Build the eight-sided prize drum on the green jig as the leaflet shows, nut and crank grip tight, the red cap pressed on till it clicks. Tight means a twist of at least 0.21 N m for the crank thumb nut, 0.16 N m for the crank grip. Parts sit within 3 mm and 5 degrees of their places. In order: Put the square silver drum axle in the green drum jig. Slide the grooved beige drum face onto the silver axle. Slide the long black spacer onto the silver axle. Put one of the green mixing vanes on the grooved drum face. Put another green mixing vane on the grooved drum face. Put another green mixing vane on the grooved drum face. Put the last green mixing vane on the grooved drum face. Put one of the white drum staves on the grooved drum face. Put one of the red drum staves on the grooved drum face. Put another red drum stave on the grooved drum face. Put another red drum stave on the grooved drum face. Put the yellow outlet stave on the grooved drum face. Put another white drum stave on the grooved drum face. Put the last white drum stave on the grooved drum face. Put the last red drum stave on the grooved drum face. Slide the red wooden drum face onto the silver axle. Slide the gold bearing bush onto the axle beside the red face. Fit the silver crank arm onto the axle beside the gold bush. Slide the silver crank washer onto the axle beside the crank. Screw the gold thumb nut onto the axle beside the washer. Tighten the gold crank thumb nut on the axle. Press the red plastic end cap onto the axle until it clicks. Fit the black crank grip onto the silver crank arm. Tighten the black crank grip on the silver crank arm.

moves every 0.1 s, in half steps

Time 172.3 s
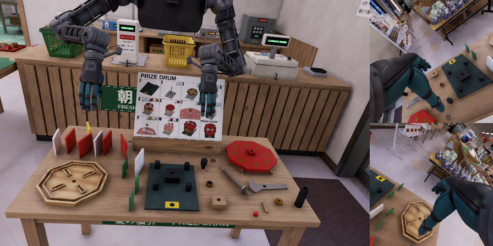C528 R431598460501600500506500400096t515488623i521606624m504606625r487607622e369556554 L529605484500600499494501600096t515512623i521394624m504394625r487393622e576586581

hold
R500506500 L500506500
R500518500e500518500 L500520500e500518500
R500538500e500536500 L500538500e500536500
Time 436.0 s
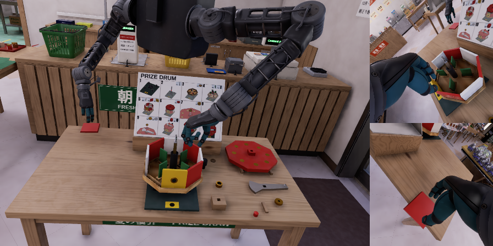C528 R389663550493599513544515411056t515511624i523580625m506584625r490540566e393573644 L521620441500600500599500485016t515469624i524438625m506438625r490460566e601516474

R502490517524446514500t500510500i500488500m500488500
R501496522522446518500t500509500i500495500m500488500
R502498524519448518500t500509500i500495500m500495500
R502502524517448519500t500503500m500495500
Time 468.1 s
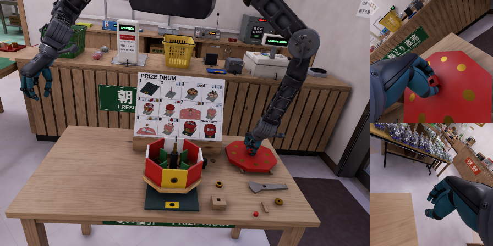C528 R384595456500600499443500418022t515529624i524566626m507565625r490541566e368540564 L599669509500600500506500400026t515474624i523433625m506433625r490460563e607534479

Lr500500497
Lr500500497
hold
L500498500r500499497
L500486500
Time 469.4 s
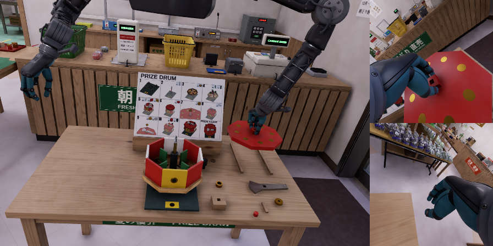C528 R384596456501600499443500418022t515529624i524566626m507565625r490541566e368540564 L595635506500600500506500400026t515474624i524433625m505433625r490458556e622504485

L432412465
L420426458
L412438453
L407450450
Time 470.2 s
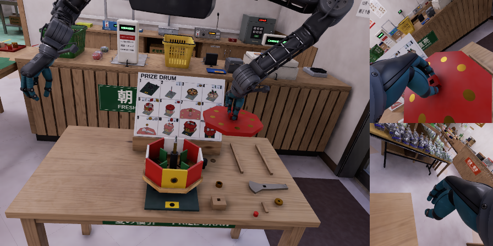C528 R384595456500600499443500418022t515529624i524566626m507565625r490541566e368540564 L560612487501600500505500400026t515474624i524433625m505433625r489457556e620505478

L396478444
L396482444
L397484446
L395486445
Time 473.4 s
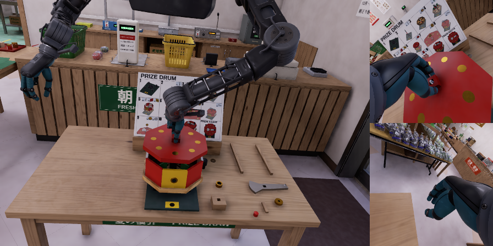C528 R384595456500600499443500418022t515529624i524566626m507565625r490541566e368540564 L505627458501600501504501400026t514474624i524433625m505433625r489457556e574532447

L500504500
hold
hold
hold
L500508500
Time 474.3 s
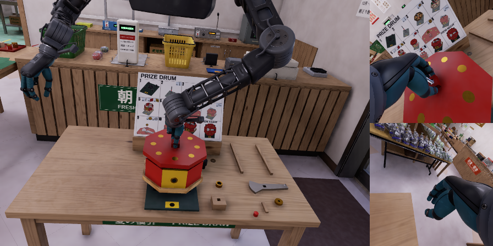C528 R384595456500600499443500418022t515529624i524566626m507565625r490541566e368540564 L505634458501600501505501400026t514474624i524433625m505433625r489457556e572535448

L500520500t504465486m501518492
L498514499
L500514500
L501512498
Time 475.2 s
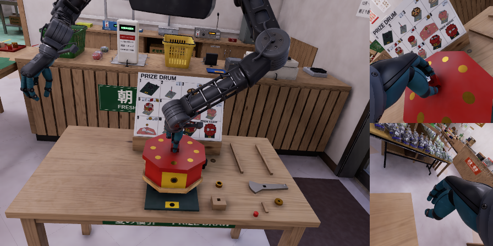C528 R384596456500600499443500418022t515529624i524566626m507565625r490541566e368540564 L505638458500600501505501400026t514474624i524434625m508433625r489457556e570537449

L501494498500492500500
L501490498502492501500
L500490500
hold
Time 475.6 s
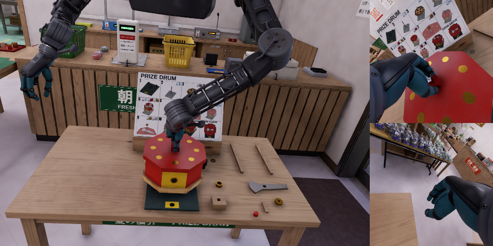C528 R384595456500600499443500418022t515529624i524566626m507565625r490541566e368540564 L505637458500600501510501401026t515474624i524434625m508433625r489457556e572537450

L500496500
hold
Lt506465486
L500502500
L500506500497500501500
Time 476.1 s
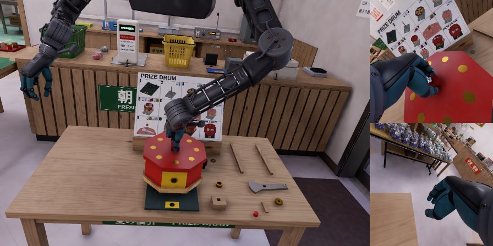C528 R384595456500600499443500418022t515529624i524566626m507565625r490541566e368540564 L505637458500600502510502401026t516474624i524434625m508433625r489457556e572537450

L500510500
L502510501
L500508500
hold
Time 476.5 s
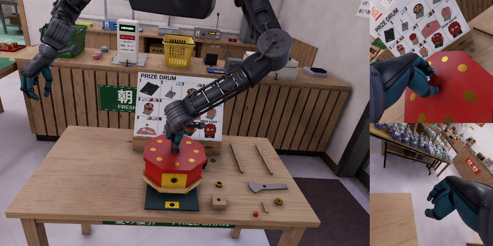C528 R384595456500600499443500418022t515529624i524566626m507565625r490541566e368540564 L504639458499600500510500401026t516474624i524434625m508433625r489457556e571538450

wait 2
L503500499t502481495i498510498m498509497
Lt501500500i500501500m500501500
Lt500502500i500498500m500498500
L500502500t500504500i500496500m501496500
Lt500509499i500490499m500490499r500501502
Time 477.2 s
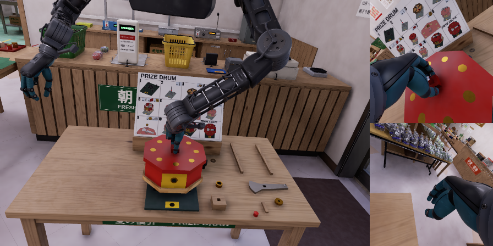C528 R384595456500600499443500418022t515529624i524566626m507565625r490541566e368540564 L505639458499600500510500401031t516477625i524431626m508430625r489457556e571538450

Lt500509500i500489500m499489500r500501505
Lt500505500i500494500m499494500
Lm499499500r501501505
L500492500t500494500i499503500m499502500r501502506
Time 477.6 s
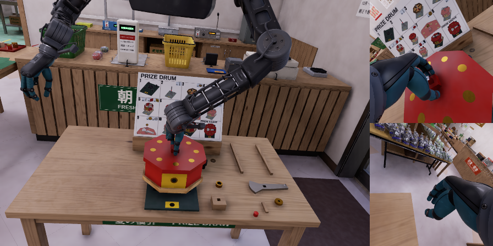C528 R384595456500600499443500418022t515529624i524566626m507565625r490541566e368540564 L505639458499600500510500401048t516485624i524422626m507421625r490458561e571538450

L500480500t500487498i499505499m499505499r501501503
L501458498t500495500i499502500m500502500r500501503
L500436500t499503500m500501500e524466486
L501420498e529458482
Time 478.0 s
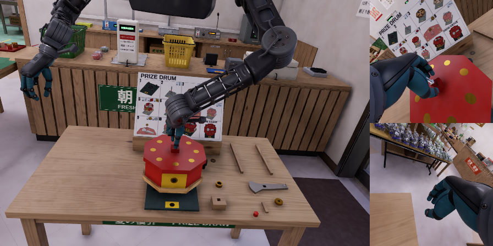C528 R384595456500600499443500418022t515529624i524566626m507565625r490541566e368540564 L505631458499600500510500401038t515478624i523425625m506425625r490460566e575534449

L499414497i501500500
L510426499
L526446499
L555474497501494498500
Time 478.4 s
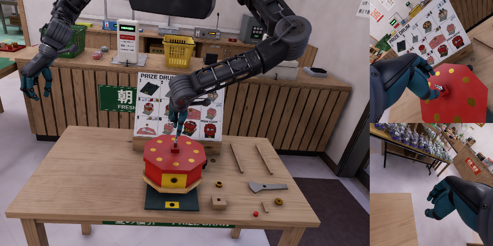C528 R384595456500600499443500418022t515529624i524566626m507565625r490541566e368540564 L507617457499600500510500401042t515482624i524425625m506425625r490460566e582526447

L582496495501488498500
L599512493500482500500
L606524493500480500500e576472545
L604534494500478500500e565474543
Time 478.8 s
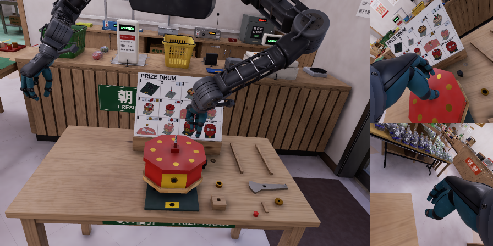C528 R384595456501600499443500418022t515529624i524566626m507565625r490541566e368540564 L522617457499600500519500402042t515482624i524425625m506425625r490460566e597521455

L602544493501478498500
L594556495501478498500
L586568495498478499500
L570582495498478499500
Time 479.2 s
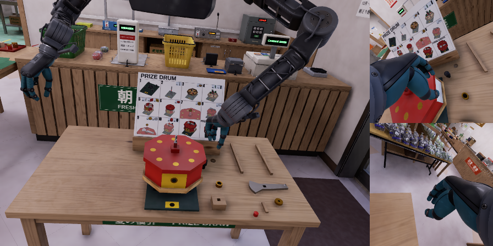C528 R384596456501600499443500418022t515529624i524566626m507565625r490541566e368540564 L542627456500600500534500406042t515482624i524425625m506425625r490460566e605520463

L556594496498480499500
L536602498500480500500
L523606500500478500500e463556504
L514604499498482499500e453560500
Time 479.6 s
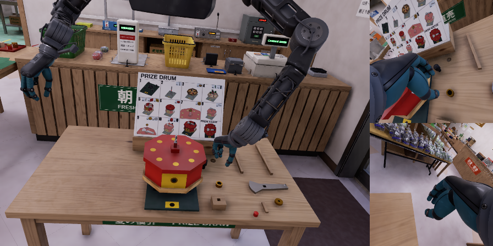C528 R384595456500600499443500418022t515529624i524566626m507565625r490541566e368540564 L553649455500600501550501413042t515482624i524425625m506425625r490460566e601529465

L508600498498488499500
L504584500498494499500
L502558501
L500532500
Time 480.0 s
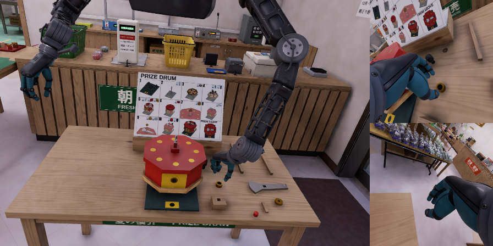C528 R384595456500600499443500418022t515529624i524566626m507565625r490541566e368540564 L554666455500600500555500416042t515482624i524425625m506425625r490460566e591541466

hold
hold
hold
hold
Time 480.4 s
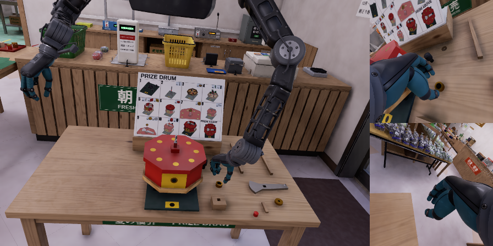C528 R384595456500600499443500418022t515529624i524566626m507565625r490541566e368540564 L554667455501600500555499416042t515482624i524425625m506425625r490460566e590542466

hold
L500512500
L500524500
L499534502
L499536502
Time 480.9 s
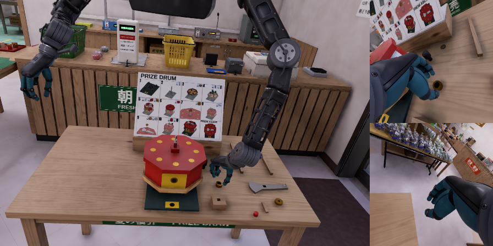C528 R384595456500600499443500418022t515529624i524566626m507565625r490541566e368540564 L554671455501600500555500416042t515482624i524425625m506425625r490460566e586545467

L500532500
L500526500
L501516498
L500506500
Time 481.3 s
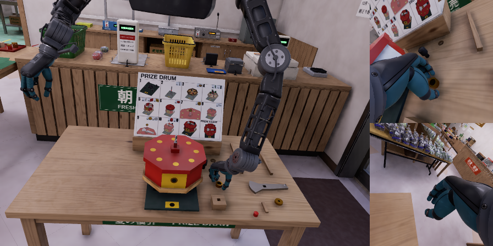C528 R384595456500600499443500418022t515529624i524566626m507565625r490541566e368540564 L554677455500600500555500416042t515482624i524425625m506425625r490460566e580550468

hold
Lt500495500i500505500m500505500
hold
Li500505500m500505500
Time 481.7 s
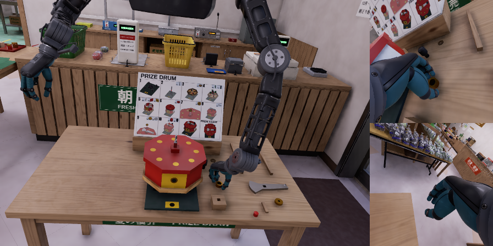C528 R384595456500600499443500418022t515529624i524566626m507565625r490541566e368540564 L554677455501600500555499416038t515480624i524427625m506427625r490460566e580550469

Lt500496500i500505500m500505500
Li500505500m500505500
Lt500497500i500505500m500505500
Lt500496500i500505500m500505500
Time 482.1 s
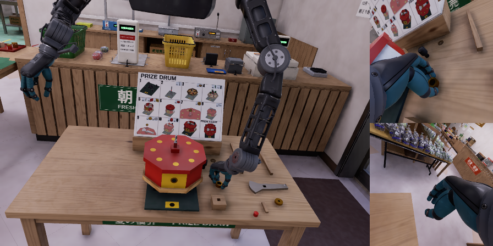C528 R384595456500600499443500418022t515529624i524566626m507565625r490541566e368540564 L554677455501600500555499416027t515475624i524434625m506433625r490460566e580550469

Li500505500m500505500
Lt500501500i499506500m500505500
Lt500497499i499502499m500501499
Lt501490497i499503498m500502498r500499498
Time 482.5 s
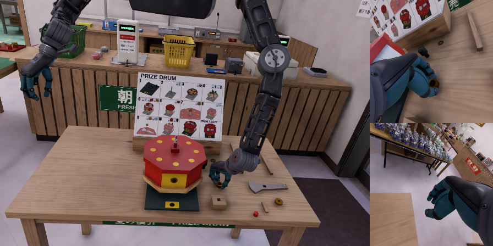C528 R384595456500600499443500418022t515529624i524566626m507565625r490541566e368540564 L554677455501600500555499416023t515476624i524438626m506438625r490460566e580550469

Lt502483496i499504498m500503498r500500497
Li499506498m500505498r500500497
Lt501487497i499507498r500500497
Lm500506498r500500497
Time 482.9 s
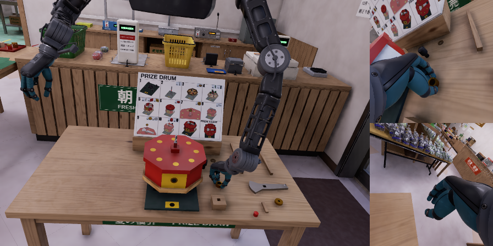C528 R384595456500600499443500418022t515529624i524566626m507565625r490541566e368540564 L554677455501600500555499416020t515472624i524437625m506437625r490460563e580550469

Lr500500497
Lr500500497
hold
L500492500r500499497
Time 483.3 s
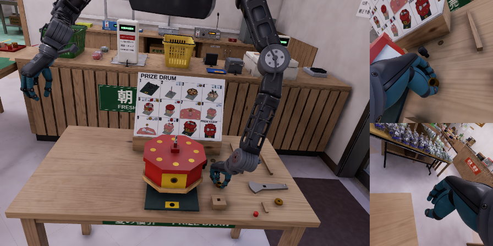C528 R384595456500600499443500418022t515529624i524566626m507565625r490541566e368540564 L554677455501600500555499416020t515472624i524437625m507437625r490460559e580550469

L500480500
L501456498e546460485
L501428498r500499499e567438481
L499404497e577424483
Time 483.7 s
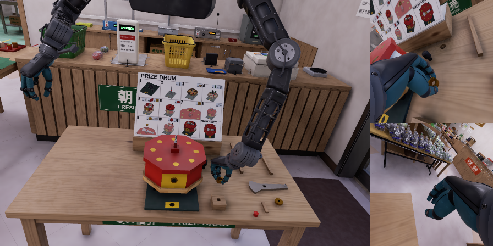C528 R384595456500600499443500418022t515529624i524566626m507565625r490541566e368540564 L554669455501600499555499416020t515472624i524437625m507437625r490458556e589543466

L496392500e575420491
L487390502e565422496
L480390502e556428500
L470394503e544434500
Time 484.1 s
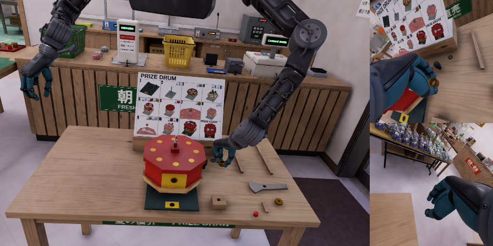C528 R384595456500600499443500418022t515529624i524566626m507565625r490541566e368540564 L552646455501600499555499416020t515472624i524437625m507437625r490458556e603527465

L457398502
L441406502
L425418505
L414432505500500500500
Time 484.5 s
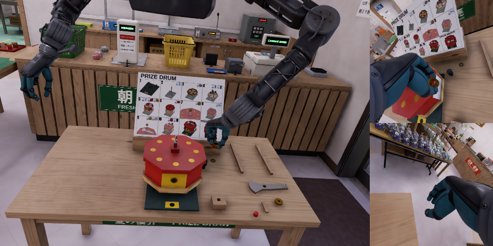C528 R384596456500600499443500418022t515529624i524566626m507565625r490541566e368540564 L543629456501600499555499416020t515472624i524437625m507437625r490458556e607518465

L402444505
L396456506
L392464506e451518457
L396476506e443520455
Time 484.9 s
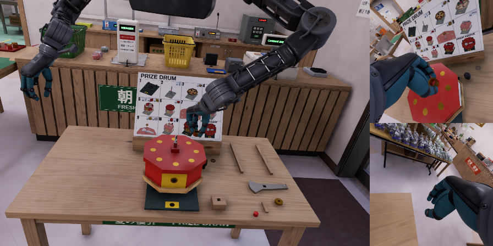C528 R384596456500600499443500418022t515529624i524566626m507565625r490541566e368540564 L524618457501600499555498416020t515472624i524437625m507437625r490458556e600520458

L404490506
L429506507
L456516504
L483518502
